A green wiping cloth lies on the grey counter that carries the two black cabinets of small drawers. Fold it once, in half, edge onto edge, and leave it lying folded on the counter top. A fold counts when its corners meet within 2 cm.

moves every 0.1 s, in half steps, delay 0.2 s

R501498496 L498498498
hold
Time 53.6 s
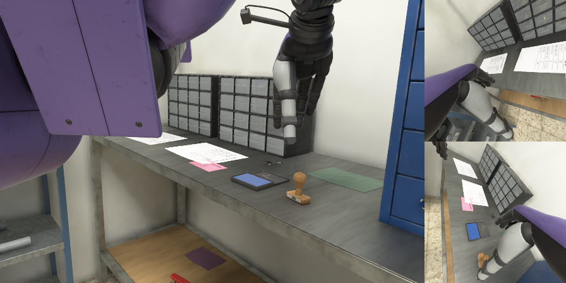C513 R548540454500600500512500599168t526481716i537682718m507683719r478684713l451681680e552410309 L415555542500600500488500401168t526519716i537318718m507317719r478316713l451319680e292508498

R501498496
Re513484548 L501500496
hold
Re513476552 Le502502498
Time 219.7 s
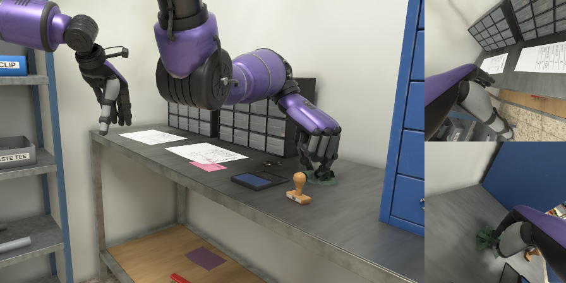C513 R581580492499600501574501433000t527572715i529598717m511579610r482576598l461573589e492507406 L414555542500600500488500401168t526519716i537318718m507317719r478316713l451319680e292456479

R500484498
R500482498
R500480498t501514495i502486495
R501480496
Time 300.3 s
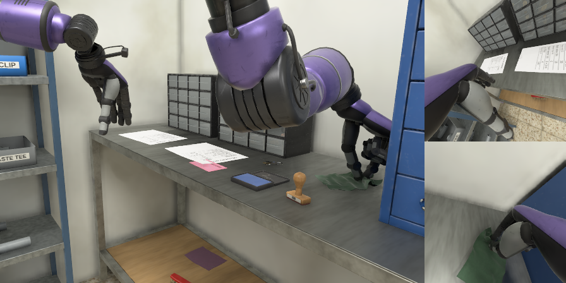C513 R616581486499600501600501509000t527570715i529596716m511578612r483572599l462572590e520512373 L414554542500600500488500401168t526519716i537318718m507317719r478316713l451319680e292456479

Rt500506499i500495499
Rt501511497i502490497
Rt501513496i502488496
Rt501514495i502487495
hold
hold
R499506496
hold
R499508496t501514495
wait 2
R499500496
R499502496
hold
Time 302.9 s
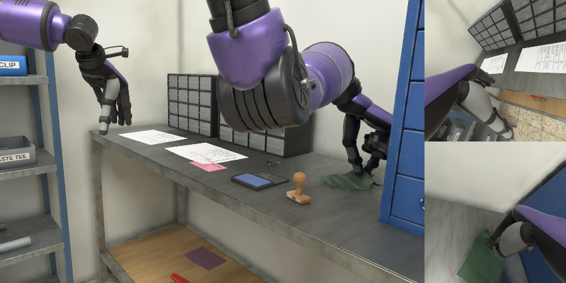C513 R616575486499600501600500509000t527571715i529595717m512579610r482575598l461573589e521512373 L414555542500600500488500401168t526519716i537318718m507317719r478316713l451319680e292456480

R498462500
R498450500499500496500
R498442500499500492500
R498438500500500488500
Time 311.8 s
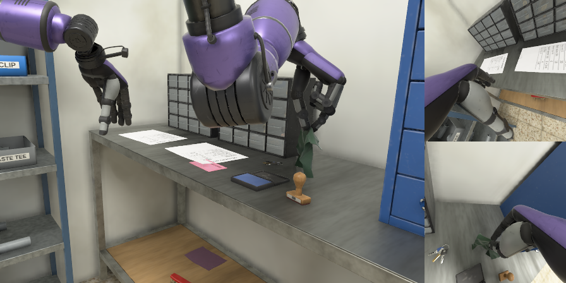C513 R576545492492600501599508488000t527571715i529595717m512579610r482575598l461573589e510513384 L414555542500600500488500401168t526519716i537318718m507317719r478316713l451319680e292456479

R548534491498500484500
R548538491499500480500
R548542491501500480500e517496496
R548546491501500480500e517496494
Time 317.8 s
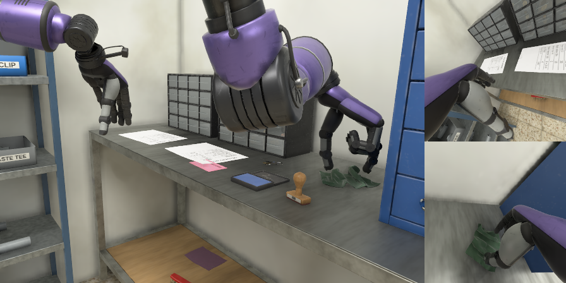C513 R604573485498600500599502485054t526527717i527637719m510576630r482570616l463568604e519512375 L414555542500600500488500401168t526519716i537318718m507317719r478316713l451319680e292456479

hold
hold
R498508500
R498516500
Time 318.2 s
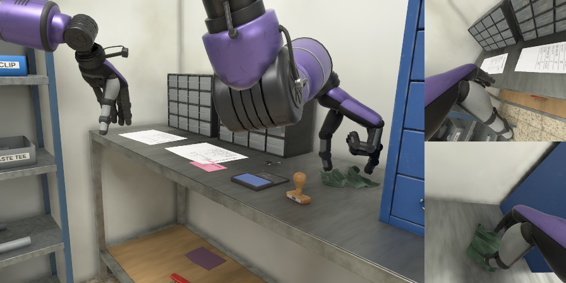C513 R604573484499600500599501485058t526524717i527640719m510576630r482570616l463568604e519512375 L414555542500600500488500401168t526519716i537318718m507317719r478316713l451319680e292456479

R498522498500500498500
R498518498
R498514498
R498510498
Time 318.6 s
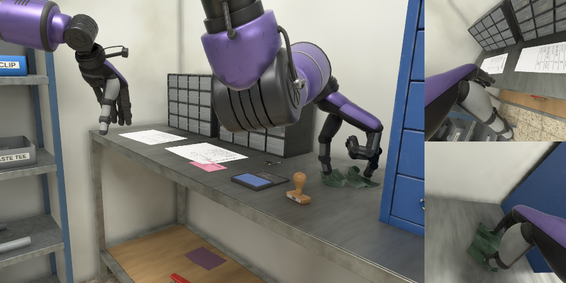C513 R604578485499600500599501485058t526524717i527640719m510576630r482570616l463568604e518513375 L415555542500600500488500401168t526519716i537318718m507317719r478316713l451319680e292456479

Re509492521
hold
hold
hold
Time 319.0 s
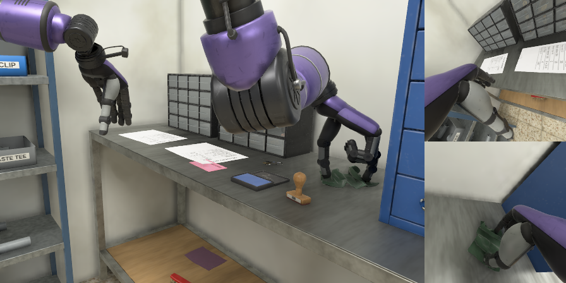C513 R604579485500600500599500485058t526524717i527640719m510576630r482570616l463568604e518513374 L414555542500600500488500401168t526519716i537318718m507317719r478316713l451319680e292456480

Rt500498500i500502500
R500502498
R500504498
R500504498
R498504498
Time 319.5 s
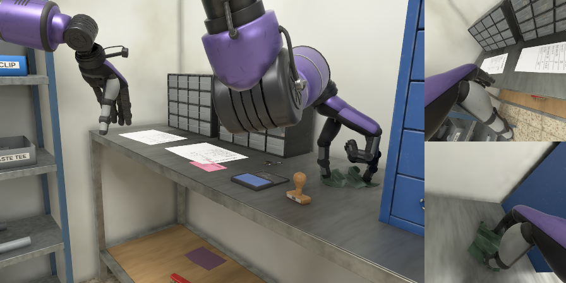C513 R604579485499600500599501485060t526523717i527641719m510576630r482570616l463568604e518513374 L414555542500600500488500401168t526519716i537318718m507317719r478316713l451319680e292456480

hold
R499504496
R499506496
R499506496
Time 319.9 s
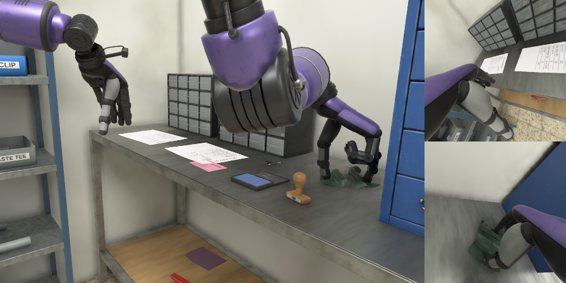C513 R604580485500600500599500485061t526522717i526642719m510576630r482570616l463568604e518513374 L414555542500600500488500401168t526519716i537318718m507317719r478316713l451319680e292456479

Rt500500501
R499508496t500499501i499501501
R501508496
R503508494t500496500i500504500
R505508493t500496500i500505500
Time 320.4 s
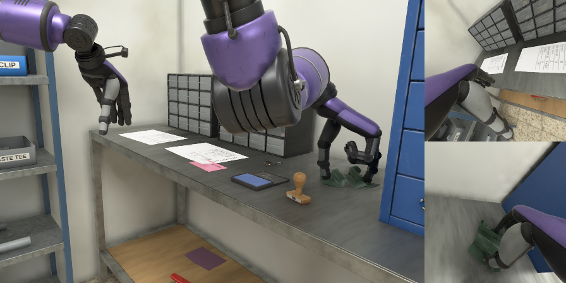C513 R604580485500600500599500485061t526522718i526641720m510576630r482570616l463568604e518513374 L414555542500600500488500401168t526519716i537318718m507317719r478316713l451319680e292456479

Rt500495500i500506500
R503508494t500495500i500505500
R503508494t500494500i500507500
R503508494500502502500t500495500
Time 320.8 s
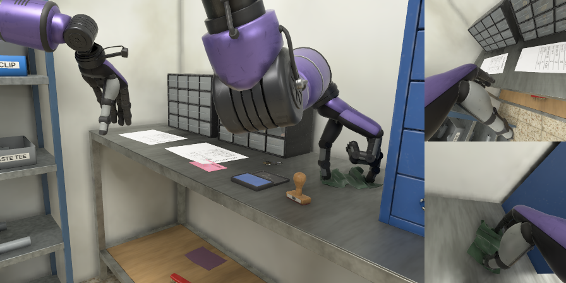C513 R605580485500600500599500485068t526517718i526646720m510576630r482570616l463568604e519513374 L414555542500600500488500401168t526519716i537318718m507317719r478316713l451319680e292456479

R503510494t500494500i501506500
R503510494i501505500
Rt501494500i501506500
R503508494t501496499
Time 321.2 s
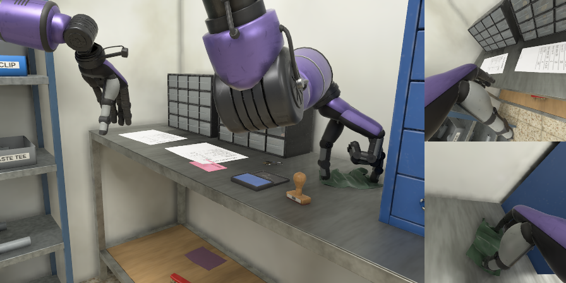C513 R606580484500600500599500485077t526511718i526653719m510576630r482570616l463568604e519513374 L414555542500600500488500401168t526519716i537318718m507317719r478316713l451319680e292456479

R503510494t500495499i500504500
R503510494500502502500
R503510494t500496500i500504500
R503508494t500497500
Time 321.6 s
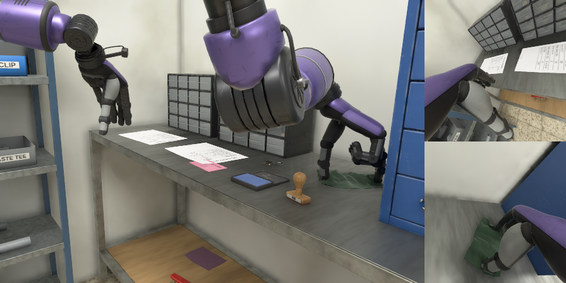C513 R607580484500600500599500485086t526505717i526658719m510576630r482570616l463568604e519512375 L414555542500600500488500401168t526519716i537318718m507317719r478316713l451319680e292456479

R503510494t500496501i500504500
R503510494i500502500
R503508494t501497501i501503500
Rt501499500
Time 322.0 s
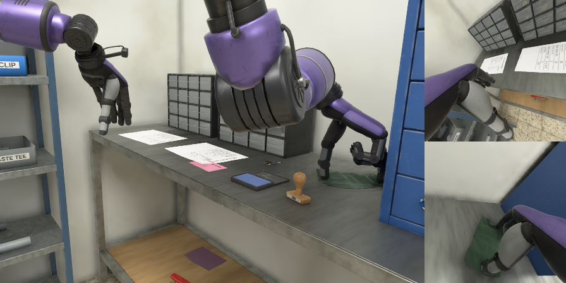C513 R608581484500600500599500484091t526502717i526662719m510576630r482570616l463568604e520512375 L414555542500600500488500401168t526519716i537318718m507317719r478316713l451319680e292456480

R503510494t500498500i500501500
R503510494500502502500t500500499
R503508494t500499500i500501500
R503508494i500502500
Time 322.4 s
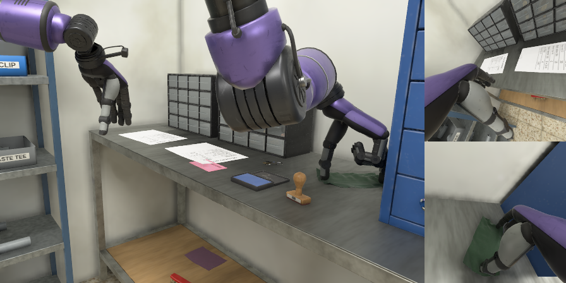C513 R609581483500600500599500484095t526499718i527664719m510576630r482570616l463568604e520512375 L414555542500600500488500401168t526519716i537318718m507317719r478316713l451319680e292456479

R505508495t500498500i500504500
R505508495t500497500i500504500
Ri500504500
R503508496
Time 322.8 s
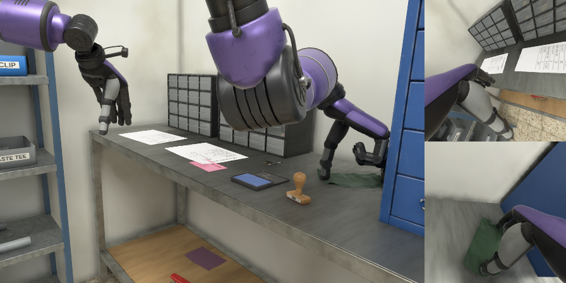C513 R610581483500600500599500483098t526497718i526667719m510576630r482570616l463568604e521512375 L414555542500600500488500401168t526519716i537318718m507317719r478316713l451319680e292456479

hold
Rt500498500
hold
R500498498500500500500t500495500i500505500
R501494496i500506499
R501490496502500502500t500495499i500505499
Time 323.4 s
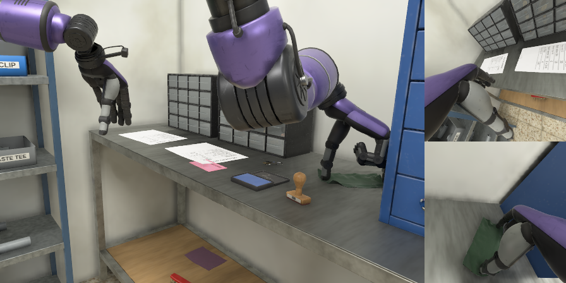C513 R610581483500600500599500483100t526496718i526668720m510576630r482570616l463568604e521512375 L414554542500600500488500401168t526519716i537318718m507317719r478316713l451319680e292456479

R499480496t500499500i500501500
R498470498t500505501i500495502m501500498r500500498l500500498
R500466498t500510502i500490502m501499494r500500495l501500495
R500468498t500501500i500498500m500500501r500500501l500500501
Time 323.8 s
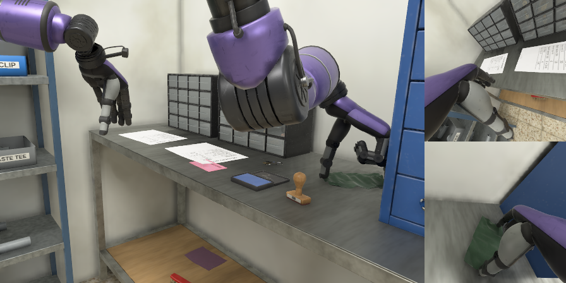C513 R610578483499600501599501483108t526491718i526674719m510576630r482570616l463568604e521512374 L414555542500600500488500401168t526519716i537318718m507317719r478316713l451319680e292456480

R500470498t500501500i500501500m500500501r500500501l501500501
R500472498t500495499i500505499m500500503r500500503l500500503
R500482498t500501500i500498500m500500499r500500499l501500500
Rt500506501i500493501m500500495r500501495l501501496
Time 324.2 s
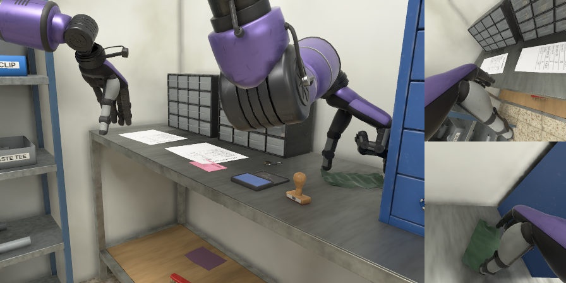C513 R610572483500600501599501483101t526495718i526669720m511576629r482570615l463568603e521512375 L414555542500600500488500401168t526519716i537318718m507317719r478316713l451319680e292456480

R498500498t500509501i500491501m500499494r500500495
Rt500497499i500504499m500500503r500500502l500500502
Rt500495498i500505498l500499504
R498498498t500498499i500503499m500501503r500500503l500499502
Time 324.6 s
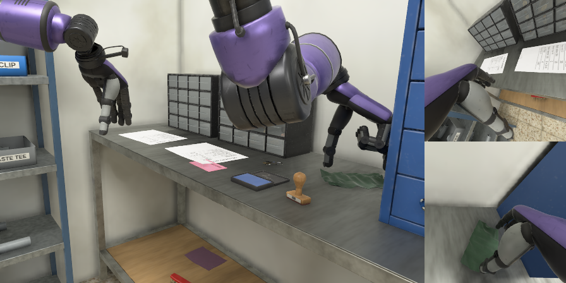C513 R610570483499600501599501483091t526501719i526662721m511576624r483570611l463569600e522511375 L415555542500600500488500401168t526519716i537318718m507317719r478316713l451319680e292456480

R498500500m500500501r500500501l500500501
R500500502500498500500t500504501i500497501
R498500502500496500500t500508501i500492501m500500496r500501496l501501497
R498500500500496500500t500503500i500497500m500500501r500500501l501500500
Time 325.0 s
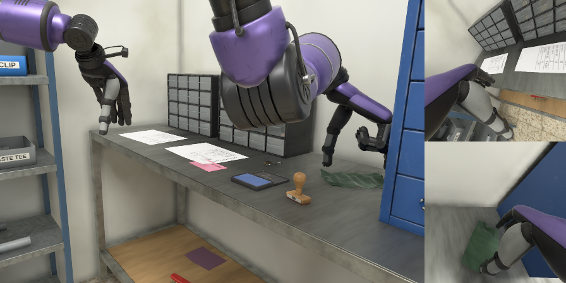C513 R610570483499600501599501483097t526498718i526667720m511576629r483570615l462568604e522511375 L414555542500600500488500401168t526519716i537318718m507317719r478316713l451319680e292456480

Rt500501499m500500502r500500501
R500500500500498500500t500501499i500500499
R500502502500496500500t500503499
R498502502500496500500t500504500i500497500
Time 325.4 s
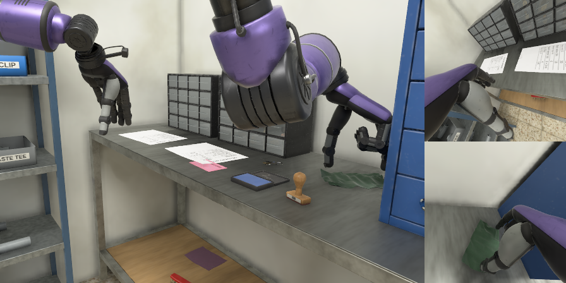C513 R610570484499600500599501485091t526502718i526663720m511576630r483570615l463568604e522511375 L414555542500600500488500401168t526519716i537318718m507317719r478316713l451319680e292456480

R498502500502496500500t500505500i500496500
Ri500496500
R498500498500498500500t500506500i500496500
R498502500500496500500i500496500
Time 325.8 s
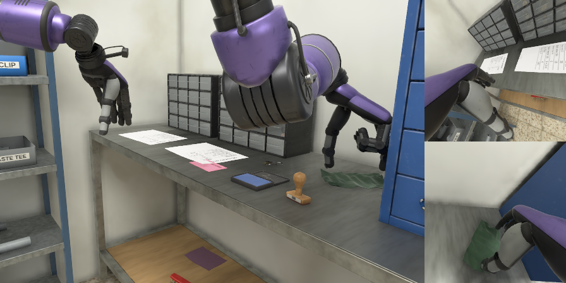C513 R610571484499600500599501489083t527508717i526658720m511576630r483570615l463568604e522511374 L414555542500600500488500401168t526519716i537318718m507317719r478316713l451319680e292456480

R498502500500496500500t500505500i500496500
R500502498i500496500
R500500500500498500500t500505500i500496500
R498502500500496500500i500496500
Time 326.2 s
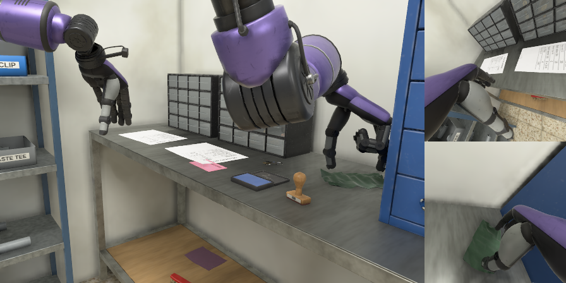C513 R610572485499600500600501491075t527513717i526653720m511576630r483570615l463568604e523511374 L414555542500600500488500401168t526519716i537318718m507317719r478316713l451319680e292456480

R498502500502496500500t500505500i500496500
R498502498502496500500t500504500i500496500
R498502498500496500500t500504500i500496500
R498502498t500504500i500496500
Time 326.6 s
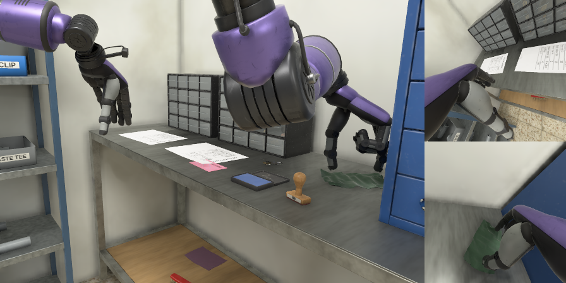C513 R610572485499600500600501493067t527519717i526648720m511576630r483570615l463568604e523511373 L414555542500600500488500401168t526519716i537318718m507317719r478316713l451319680e292456480

R500502500500498500500t500504500i500495500
R500502500502496500500t500504500i500495500
R498502498t500504500i500495500
R499502496500496500500t500504500i500495500
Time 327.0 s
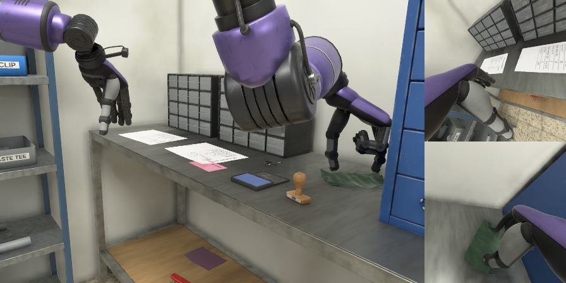C513 R609573486499600499600501495060t527523717i526643720m511576630r483570615l463568604e523511373 L414555542500600500488500401168t526519716i537318718m507317719r478316713l451319680e292456480

R500502498t500503500i500495500
R500502500500496500500t500503500i500495500
Rt500503500i500495500
R498500498t500504500i500495500
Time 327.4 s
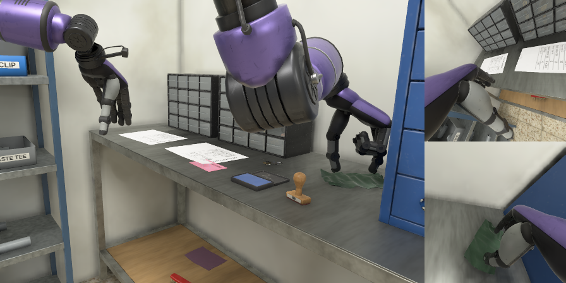C513 R609574485499600499600501498052t527527717i526636720m511576630r483570615l463568604e524511372 L414555542500600500488500401168t526519716i537318718m507317719r478316713l451319680e292456479

R499502496502498500500t500504500i500494500
Rt500504500i500495500
R500502498t500504500i500494500
R500502500t500504500
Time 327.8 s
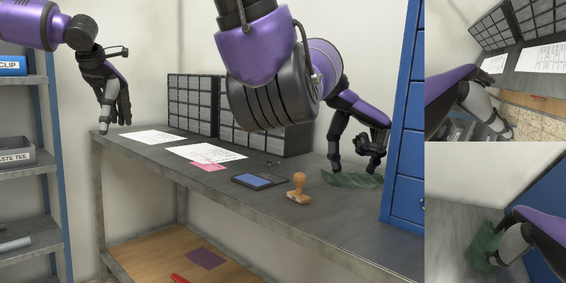C513 R609574486499600499600501500045t527532717i527630720m511576630r483570615l463568604e524511371 L414555542500600500488500401168t526519716i537318718m507317719r478316713l451319680e292456479

Rt499505500
Rt500502500i500497499
Rt500506500i500493499m500500497r500500498l500500498
Rt500504500i499498500m500500499r499500500l501500500
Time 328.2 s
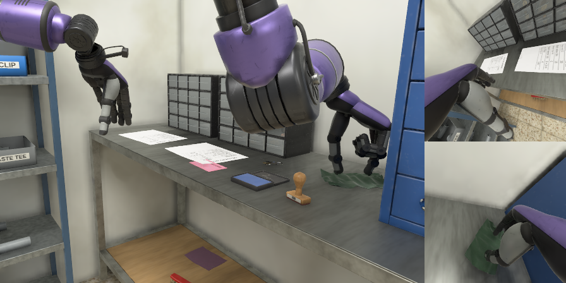C513 R609575486499600500600501500037t526537717i527625720m511576630r483570615l463568604e524512371 L414555542500600500488500401168t526519716i537318718m507317719r478316713l451319680e292456479

R501500496t500508499i500495499m500500497r500500498l500500498
Rt500501500i499501500m500500502r500500501l500500501
hold
R498498498r500500502
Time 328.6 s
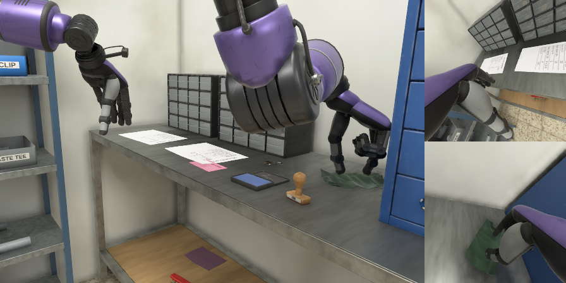C513 R609575486499600500600501500029t526543717i527621719m511576628r482570614l463568603e524512371 L414555542500600500488500401168t526519716i537318718m507317719r478316713l451319680e292456479

hold
Rt500499500
hold
R500500498
R503508496
R505516497
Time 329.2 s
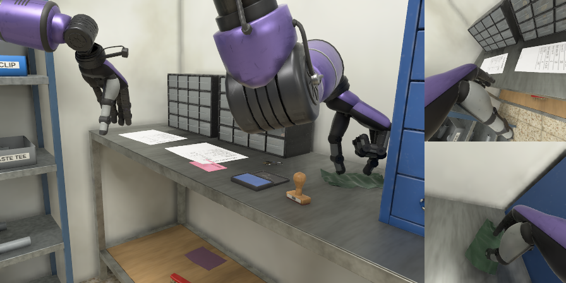C513 R609575486499600500600501500031t526542717i526622719m511575630r483570616l463568604e523512371 L414555542500600500488500401168t526519716i537318718m507317719r478316713l451319680e292456479

R505518497
R502512498
hold
hold
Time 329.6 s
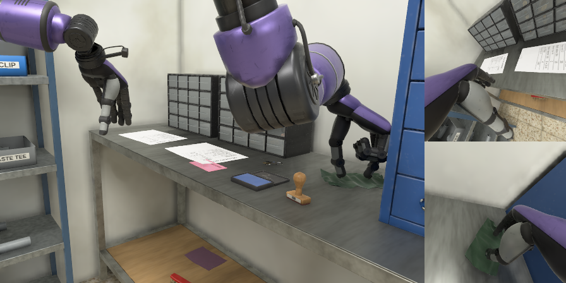C513 R610579486498600500600502500031t526542717i526622719m511575630r483570616l463568604e523512371 L415555542500600500488500401168t526519716i537318718m507317719r478316713l451319680e292456479

hold
hold
R498500498
R498502498
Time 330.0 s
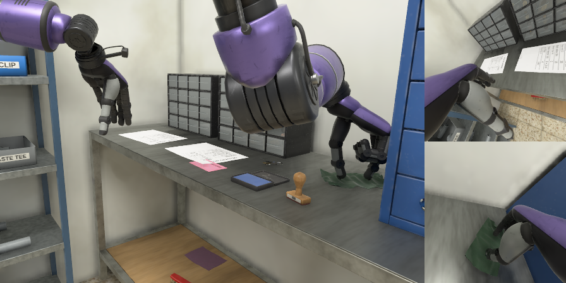C513 R610579486499600500600501500031t526542717i526622719m511575630r483570616l463568604e523512371 L414555542500600500488500401168t526519716i537318718m507317719r478316713l451319680e292456479

R499504496
R501504496
R500504498
R498504498
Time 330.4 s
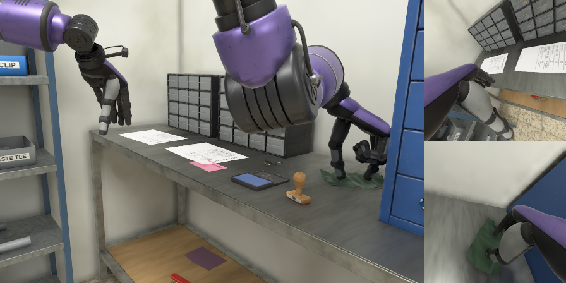C513 R610580486499600500600501500031t526542717i526622719m511575630r483570616l463568604e523512371 L414555542500600500488500401168t526519716i537318718m507317719r478316713l451319680e292456479

R498506498
hold
Ri500501500
R498506498t500504500i500497500m500501499r500500499l501500499
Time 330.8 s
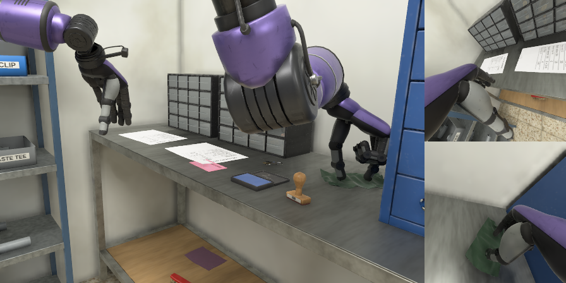C513 R610580486500600500600500500030t526542717i526621719m511575630r483570616l463568604e523512371 L414555542500600500488500401168t526519716i537318718m507317719r478316713l451319680e292456479

R498508498t500509499i501492499m500500495r500500495l501501496
Rt501513498i502488498m500499494l501501495
Rt501511498i502488498m500500494r500500495l501501496
Rm500500494r500501495l501501496
Rt500502500i500497500m500500494r500501495l501501496
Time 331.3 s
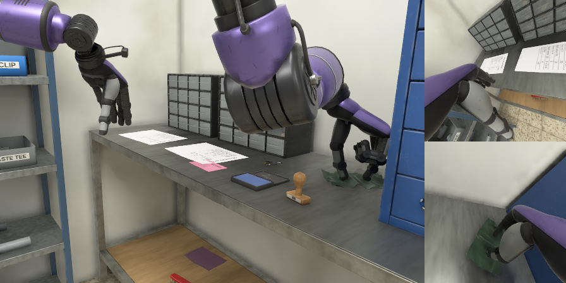C513 R611580486500600500600500500019t527550716i527615718m511575625r483570611l463569600e523512371 L414555542500600500488500401168t526519716i537318718m507317719r478316713l451319680e292456479

R497506495i499500501m500500495r500501495l500501496
Rt499499501m500500495r500501495l500501496
Rm500501495r499501495l500501496
R497508495m500502497r499502496l500501497
